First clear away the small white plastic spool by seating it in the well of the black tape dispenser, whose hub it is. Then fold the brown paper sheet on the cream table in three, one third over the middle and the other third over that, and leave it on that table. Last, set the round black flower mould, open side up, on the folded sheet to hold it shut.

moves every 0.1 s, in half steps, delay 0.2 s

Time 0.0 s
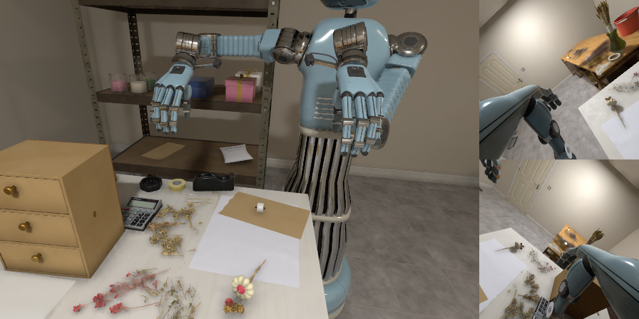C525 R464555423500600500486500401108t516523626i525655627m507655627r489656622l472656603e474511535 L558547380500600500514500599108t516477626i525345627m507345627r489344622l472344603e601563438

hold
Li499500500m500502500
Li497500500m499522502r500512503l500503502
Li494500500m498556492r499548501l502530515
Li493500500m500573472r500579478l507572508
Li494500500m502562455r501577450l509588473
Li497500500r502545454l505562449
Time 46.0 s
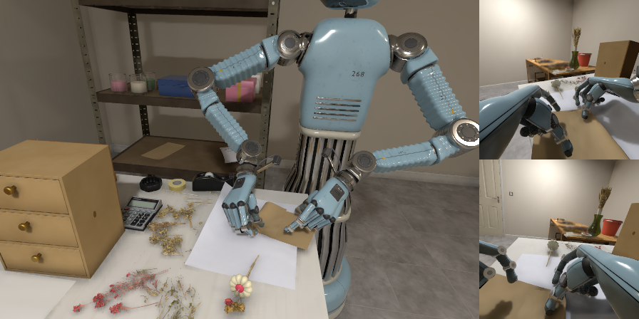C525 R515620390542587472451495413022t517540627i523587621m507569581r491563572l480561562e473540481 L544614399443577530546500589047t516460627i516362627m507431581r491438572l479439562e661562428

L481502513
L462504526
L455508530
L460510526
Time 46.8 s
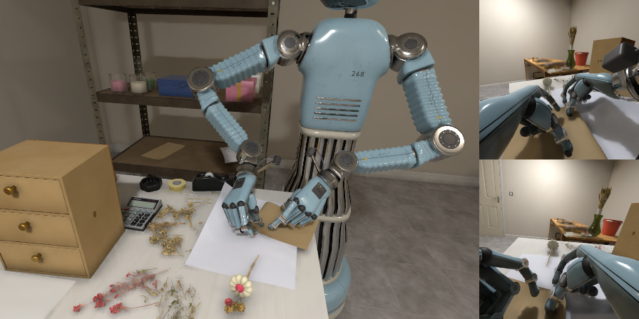C525 R515620390542587472451495413022t517540627i523587621m507569581r491563572l480561562e473540481 L534619405443577530547500589047t516460627i516362627m507431581r491438572l479439562e652569432

L499516503
hold
hold
hold
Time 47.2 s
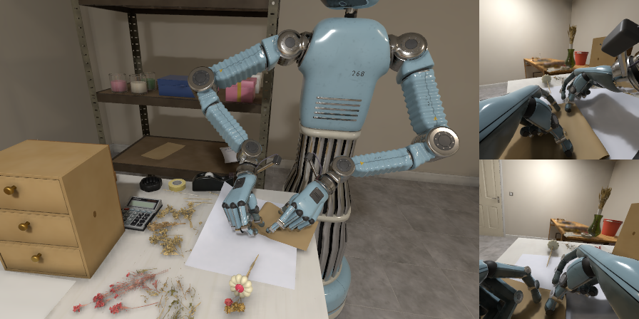C525 R515620390542587472451495413022t517540627i523587621m507569581r491563572l480561562e473540481 L534621405443576530547500589047t516461627i517362627m507431581r491438572l479439562e651570434

R498482501t499515500i498524506
R501466504t499505500i495548506
R508468516503500501500t499499500i494546505
R513480531506498504500t499491500i494529500
R518492540506496506500i497510499
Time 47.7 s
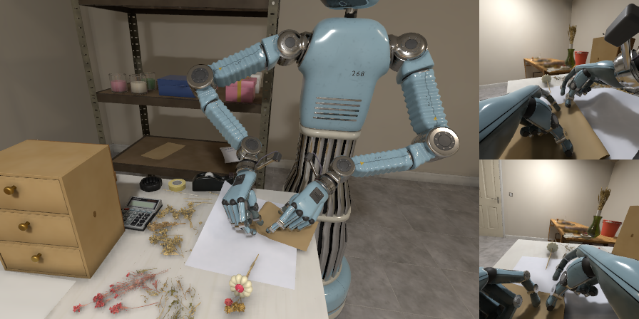C525 R516615392541587473451496413036t517547628i519628629m507569582r491563572l480561562e471536482 L534621405443576530547500588047t516461627i517362627m507431581r491438572l479439562e651570433

R519498544506496506500 Li499501501
R520502546506496506500
R520502546507496508500
R520504546509496507500t500500499
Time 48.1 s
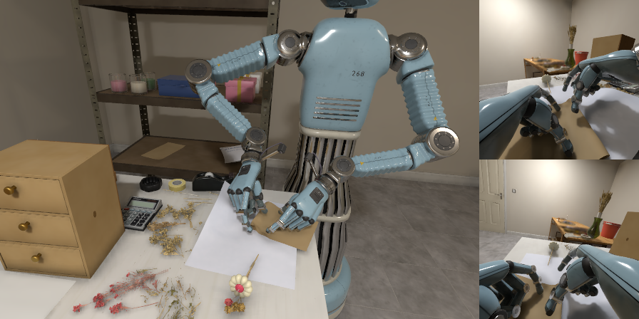C525 R520614401537590478454497411047t516540628i516638628m507569582r491563572l480561562e470534484 L534621405443576530547501588047t516461627i517362627m507431581r491438572l479439562e651570434

R519506542508496506500
R508516529
R497524516
R493526509t500499500
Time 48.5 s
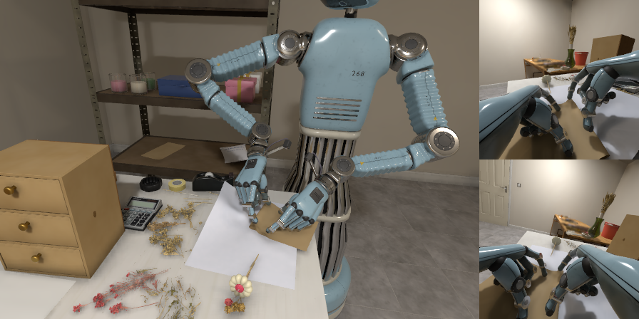C525 R523615410534593483456500410047t516540627i516638628m507569582r491563572l480561562e470534486 L534621405443576529547501589047t516461627i516362627m507431581r491438572l479439562e651570434

R492524507 Li499501501
R489522506
R489520506 Lt499499500
R492514503
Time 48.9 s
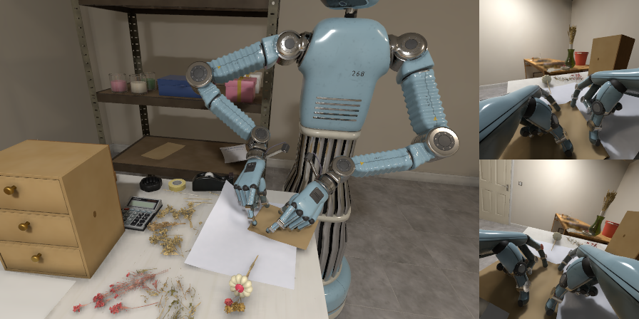C525 R522620412534592483456500410047t516540627i516639628m507569582r491563572l480561562e471536488 L534621405443576529546501589047t516461627i516362628m507431581r491438572l479439562e651570434

Li499501500
Ri499500500
Rt498500500
hold
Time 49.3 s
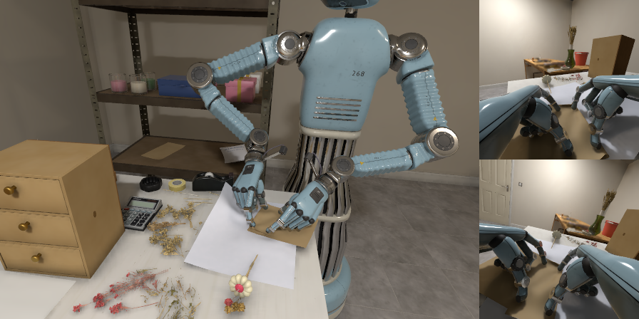C525 R521621412534592482456499410047t517540627i517638627m507569582r491563572l480561562e471537488 L534621406443576529546501589047t516460627i516361627m507431581r491438572l479439562e650570434

R496508501i499501500 Lt499500500
R496496501
R498484501t498500500
R501482497497500492500t498500499
R507490495492500482500t500500499
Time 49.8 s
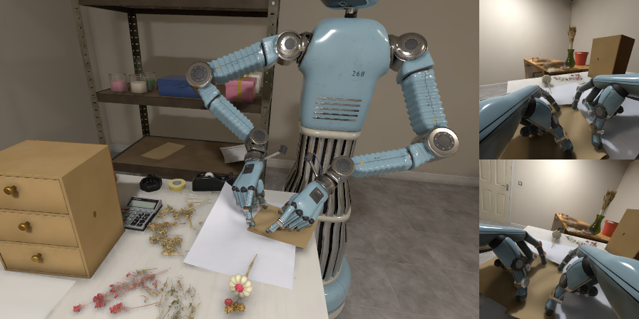C525 R521620412534592483456500410047t516540627i516638627m507569582r491563572l480561562e470535488 L534621405443576529546501589047t516460627i516362627m507431581r491438572l479439562e651570434

R511498494487502475500t501500500
R513502494486502473500 Li499502501
R513506494487500475500
R511510494488500477500
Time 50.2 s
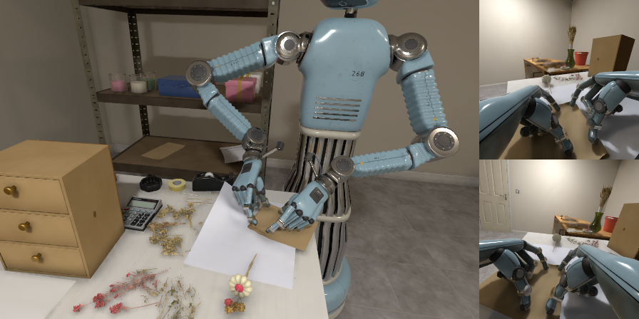C525 R523618411548584476455500411047t516540627i516638627m507569582r491563572l480561562e470536492 L534621405443576529547501589047t516460627i516362627m507431581r491438572l479439562e651570434

R509518495493500486500
R508524497 L503506501
R504518499 L509486495
L517462488
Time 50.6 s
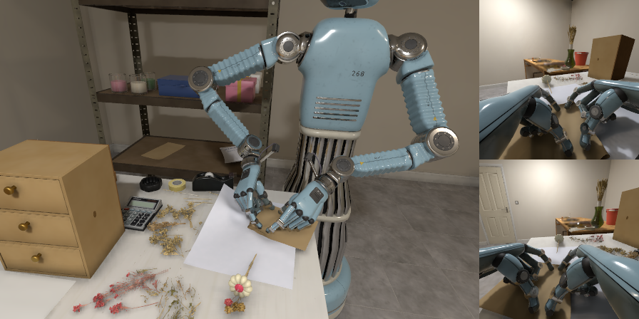C525 R526621409557577471455500410048t516539627i516638627m507569582r491563572l480561562e472541495 L534621405443576529546501589047t516460627i516362628m507431581r491438572l479439562e651570434

L516456480494506494500i501500500
L512470475485514486500t501500500i501499499
Rt499500500 L507482472479518482500
L506486468476520481500
